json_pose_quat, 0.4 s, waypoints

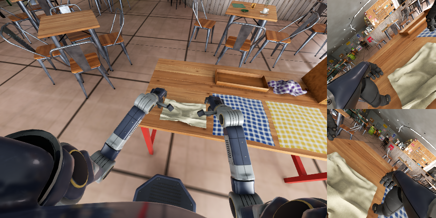R 551 -150 98, 28 4 -96, 95 13 28, 60, tips 15 10 124, 22 84 125, 4 84 125, -13 85 122, -28 87 110. L 553 114 99, 27 -4 -96, -95 14 -28, 59, tips 15 -10 124, 21 -84 126, 4 -84 125, -13 -84 122, -28 -87 109. Base. Head 12 54. Camera 103 14 661, 57 12 -81, 20 -98 0
{"right": {"position": [0.551, -0.150, 0.098], "rotation": [0.093, 0.652, 0.745, 0.107], "gripper": 0.060, "thumb": [0.015, 0.010, 0.124], "index": [0.022, 0.084, 0.125], "middle": [0.004, 0.084, 0.125], "ring": [-0.013, 0.085, 0.122], "little": [-0.028, 0.087, 0.110]}, "left": {"position": [0.553, 0.114, 0.099], "rotation": [0.091, -0.649, 0.748, -0.105], "gripper": 0.059, "thumb": [0.015, -0.010, 0.124], "index": [0.021, -0.084, 0.126], "middle": [0.004, -0.084, 0.125], "ring": [-0.013, -0.084, 0.122], "little": [-0.028, -0.087, 0.109]}, "base": [0.000, 0.000, 0.000], "head": [0.201, 0.949]}

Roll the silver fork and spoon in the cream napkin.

{"right": {"position": [0.540, -0.151, 0.091], "rotation": [0.089, 0.649, 0.748, 0.103], "gripper": 0.062, "thumb": [0.015, 0.007, 0.124], "index": [0.021, 0.086, 0.125], "middle": [0.004, 0.086, 0.125], "ring": [-0.013, 0.087, 0.122], "little": [-0.027, 0.089, 0.109]}, "left": {"position": [0.541, 0.113, 0.091], "rotation": [0.088, -0.646, 0.751, -0.105], "gripper": 0.062, "thumb": [0.015, -0.007, 0.124], "index": [0.021, -0.086, 0.126], "middle": [0.004, -0.087, 0.125], "ring": [-0.013, -0.087, 0.122], "little": [-0.028, -0.089, 0.109]}, "head": [0.199, 0.949]}
